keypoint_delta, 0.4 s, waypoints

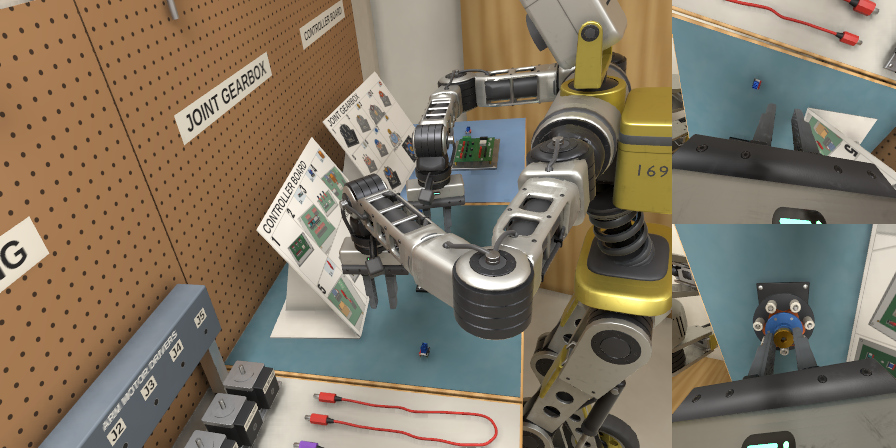R 110 613 951, 0 100 0, -100 0 9, 25. L -22 596 734, 0 100 0, -97 0 25, 24. Base. Camera 728, -9 50 86, 98 18 0

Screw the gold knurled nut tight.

R500500500511500500489500500 B500500500
